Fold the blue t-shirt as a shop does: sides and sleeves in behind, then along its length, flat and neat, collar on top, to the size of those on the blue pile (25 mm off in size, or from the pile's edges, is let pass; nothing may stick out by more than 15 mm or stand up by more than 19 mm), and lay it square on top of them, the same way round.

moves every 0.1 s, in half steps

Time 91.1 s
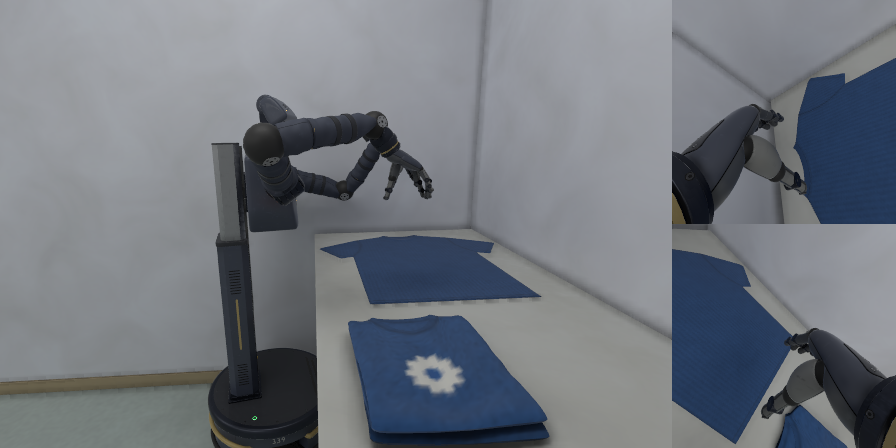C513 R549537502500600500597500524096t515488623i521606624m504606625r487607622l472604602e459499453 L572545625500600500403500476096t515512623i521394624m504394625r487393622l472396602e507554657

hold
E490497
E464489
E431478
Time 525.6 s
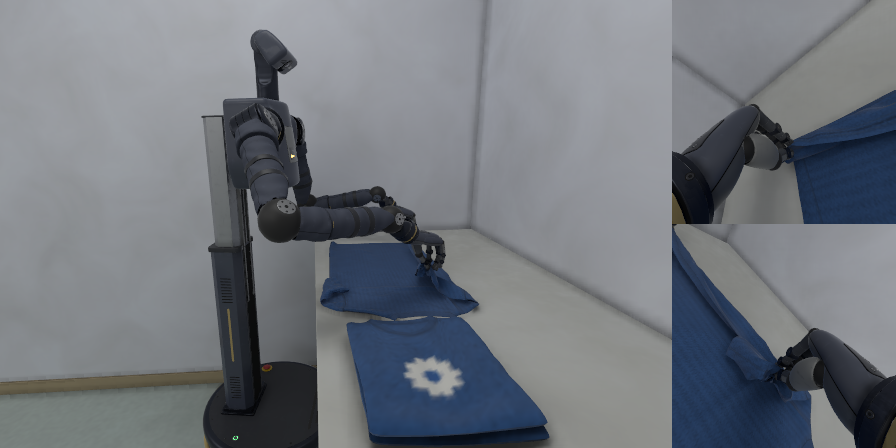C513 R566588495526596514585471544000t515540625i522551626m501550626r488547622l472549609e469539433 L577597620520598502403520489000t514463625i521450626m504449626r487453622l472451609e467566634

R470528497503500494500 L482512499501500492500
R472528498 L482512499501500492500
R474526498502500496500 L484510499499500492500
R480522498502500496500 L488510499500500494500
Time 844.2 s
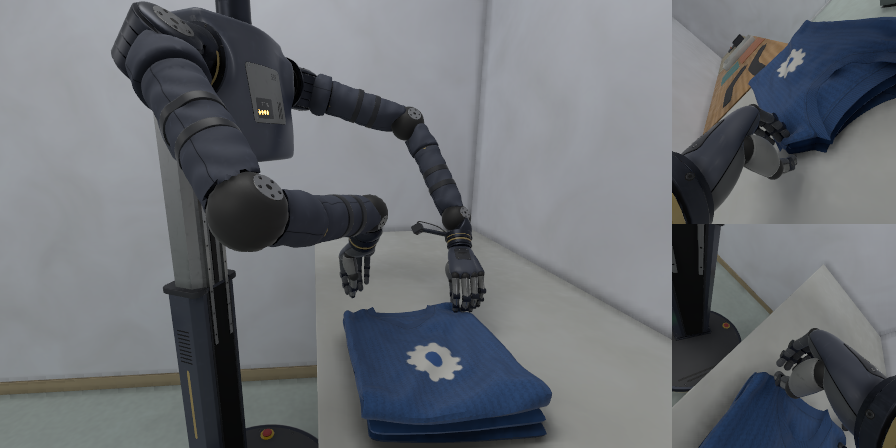C513 R507582437504600496477505597006t516538622i521558624m504560624r488563621l472565609e473518352 L570594444498599489511511599031t515476624i521431625m504430625r488430622l472428609e551487513

R495484442507508495500t499494502i500503501
R493488432507508495500
R494490429505508496500e455472444
R497494432505508496500
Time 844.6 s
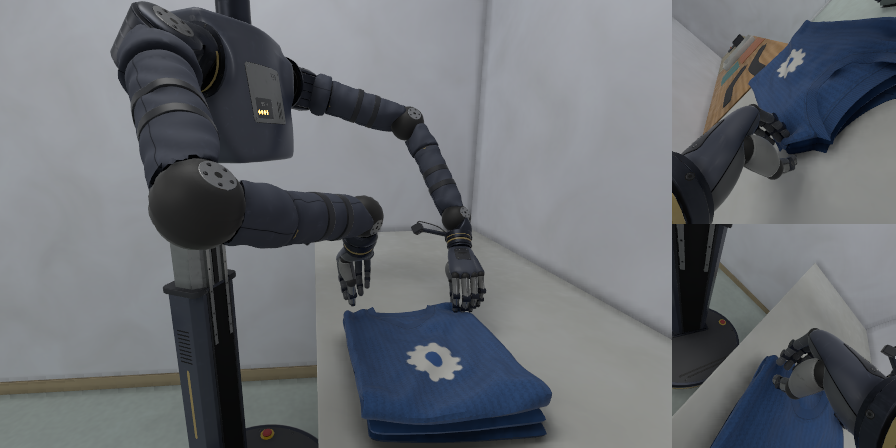C513 R506579423508600500484502599016t515531624i521562625m504562626r488563621l472565609e463514340 L570594443498599489511511599031t515476624i521431625m504430625r488430622l472428609e551487513

R501498435504508494500
R502500437502508495500
R504500438502508495500
R504502438502508495500
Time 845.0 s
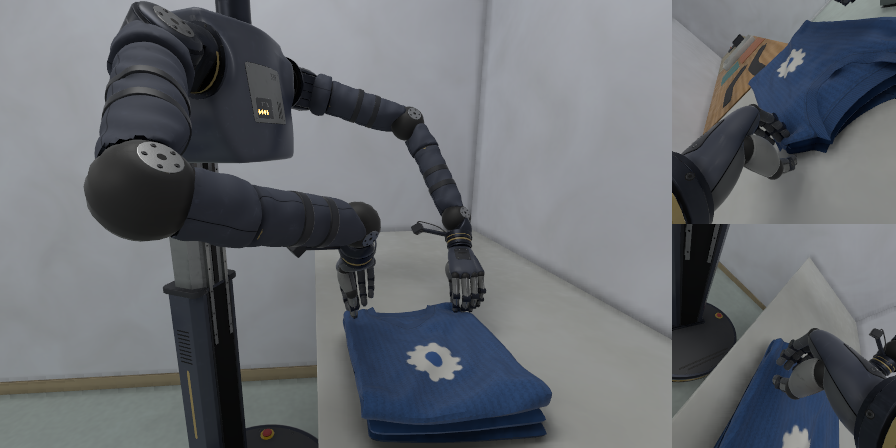C513 R506579409512599502489500599016t515531624i521562625m504562626r488563621l472565609e454509332 L570594444498599489511511599031t515476624i521431625m504430625r488430622l472428609e551487513

R502504437502508493500
R502504439500508494500
R503502441500508494500
R503502441500508496500
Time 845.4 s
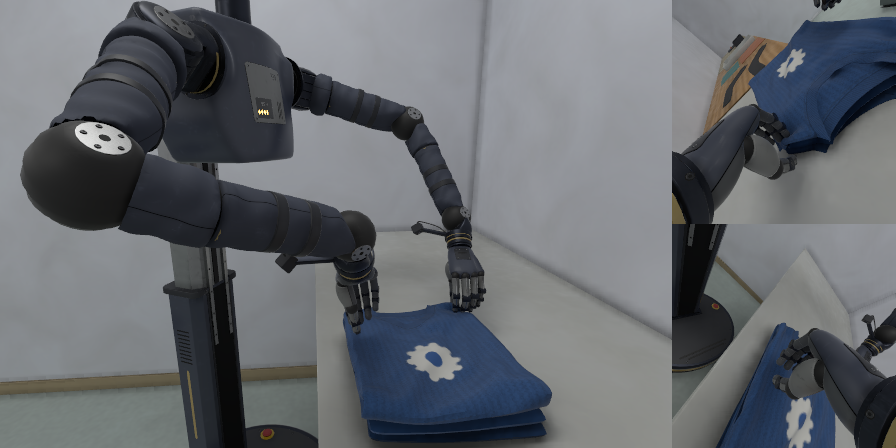C513 R507580396517599501496500600016t515531624i521562625m504562626r488563621l472565609e445505328 L570594444498599489511511599031t515476624i521431625m504430625r488430622l472428609e551487513

R503504441502506495500
R502504444502506495500
R503504447500506494500
R504504449499506496500
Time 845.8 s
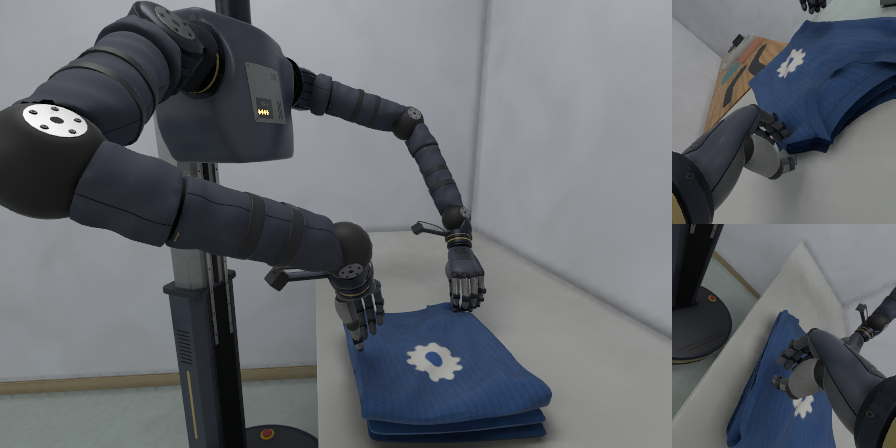C513 R507580385520598501500499600016t515531624i521562625m504562626r488563621l472565609e439501325 L570594444498599489511511599031t515476624i521431625m504430625r488430622l472428609e551487513

R505504453
R505506457
R506506459
R506506461500502500500
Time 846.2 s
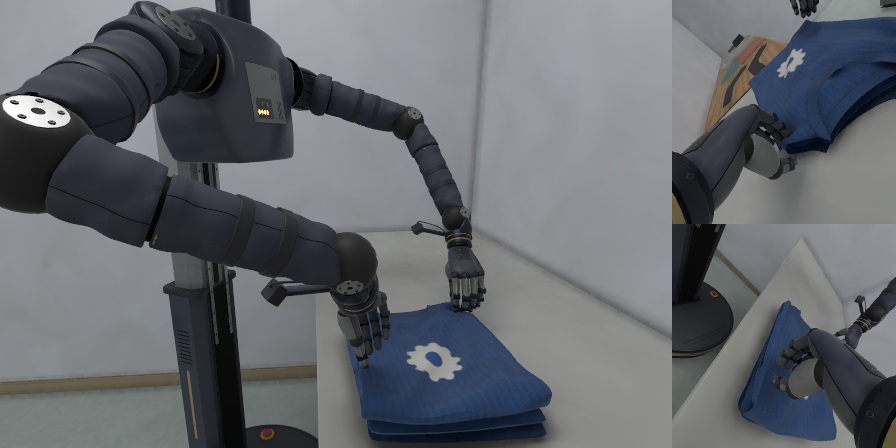C513 R509582374521598501501499600016t515531624i521562625m504562626r488563621l472565609e436500324 L570594444498599489511511599031t515476624i521431625m504430625r488430622l472428609e551487513

R505506464e500492496
R505506468
R505504474
R503502486
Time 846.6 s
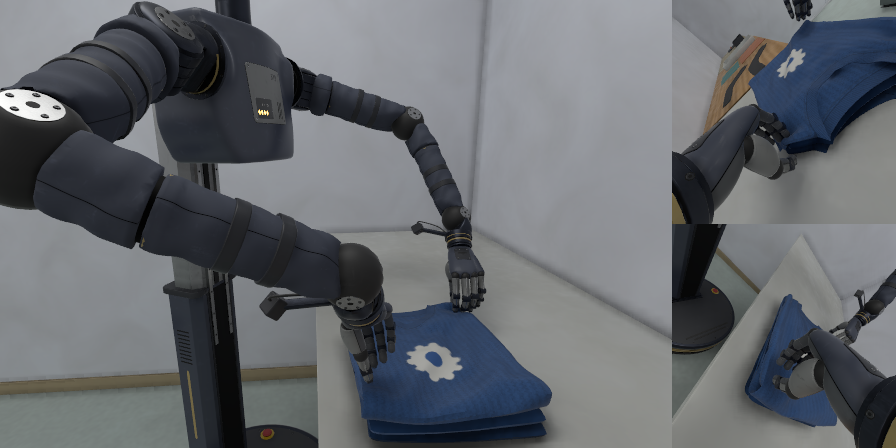C513 R510583368521598501502499600016t515531624i521562625m504562626r488563621l472565609e436499323 L570594444498599489511511599031t515476624i521431625m504430625r488430622l472428609e551487513

hold
hold
hold
R502500499501500504500
R503502497500500506500
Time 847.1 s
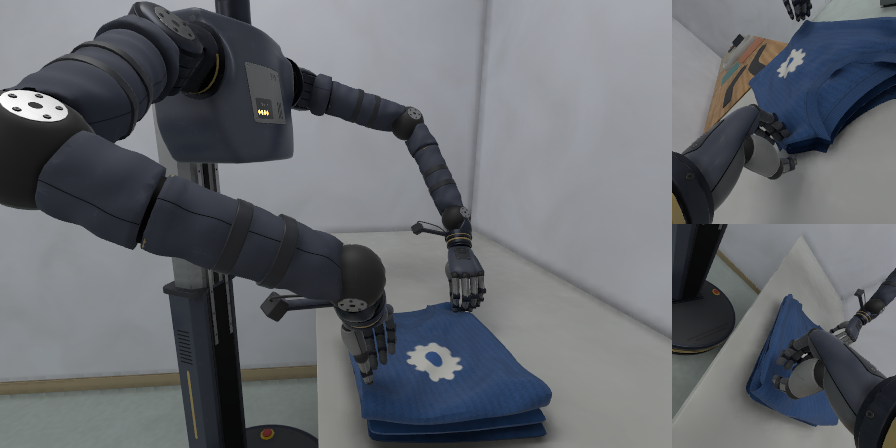C513 R510583368519598501502498600016t515531624i521562625m504562626r488563621l472565609e437499323 L570594444498599489511511599031t515476624i521431625m504430625r488430622l472428609e551487513

R504502494499500509500
R503502492499500509500
R505502490500500511500
R505504490501500513500
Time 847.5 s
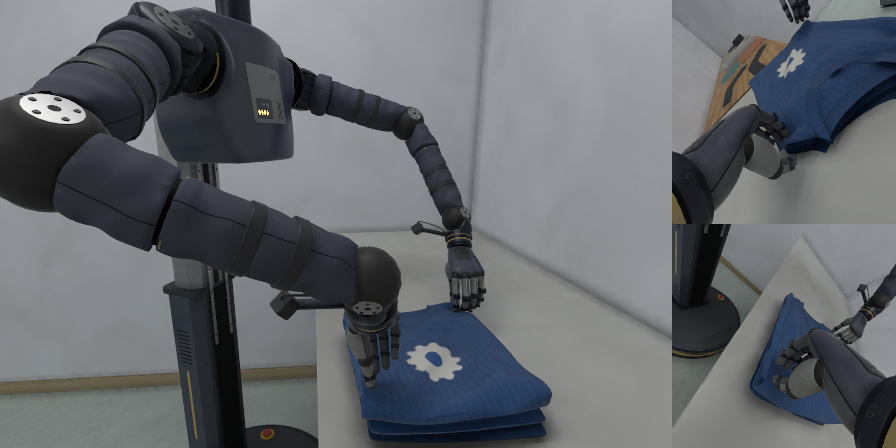C513 R510583366513599501502499600016t515531624i521562625m504562626r488563621l472565609e440500324 L570594444498599489511511599031t515476624i521431625m504430625r488430622l472428609e551487513

R506508489501500513500
R506510487501500513500
R504510488501500513500
R504512488501500513500
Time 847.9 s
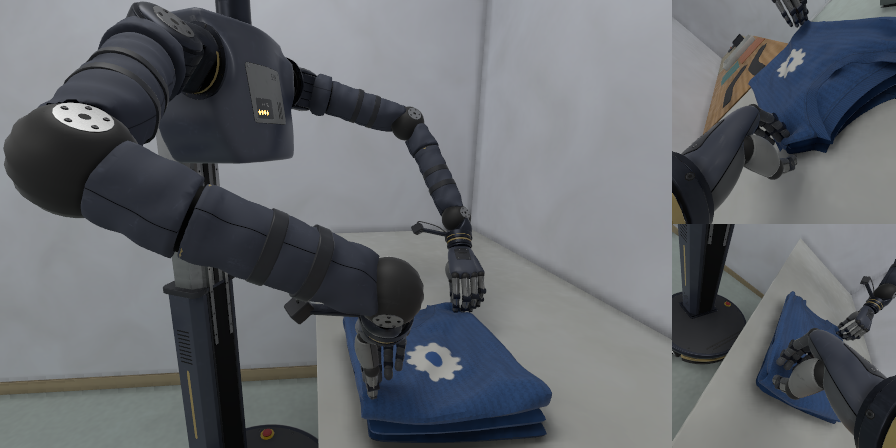C513 R511586363502600502502498600016t515531624i521562625m504562626r488563621l472565609e445501325 L570594444498599489511511599031t515476624i521431625m504430625r488430622l472428609e551487513

R502520489
R501528487499500503500
R499530487
R500528489
